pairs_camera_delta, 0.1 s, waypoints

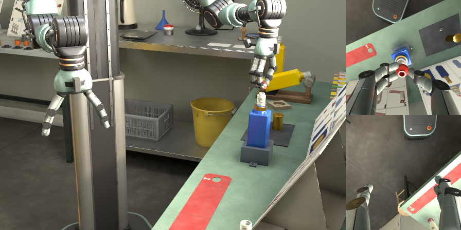R -240 26 1169, -1 94 35, 91 -14 40, 126, tips 0 -75 146, 12 74 147, -12 74 147. L 287 -102 1496, -3 94 34, 71 -22 67, 18, tips 0 17 144, 12 -17 146, -12 -18 146. Base. Camera 690, 1 -94 -35

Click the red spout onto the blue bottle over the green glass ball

R: position x=+0 y=+0 z=+0 rotation rx=+0.0 ry=+0.0 rz=-0.1 | L: position x=-2 y=+6 z=-5 rotation rx=-0.1 ry=-0.1 rz=-0.1 grip=-14 thumb thumb_x=+0 thumb_y=-7 thumb_z=-2 index index_x=+0 index_y=+5 index_z=-1 middle middle_x=+0 middle_y=+7 middle_z=-2 | base forward=+1 left=+0 turn_left=-0.1
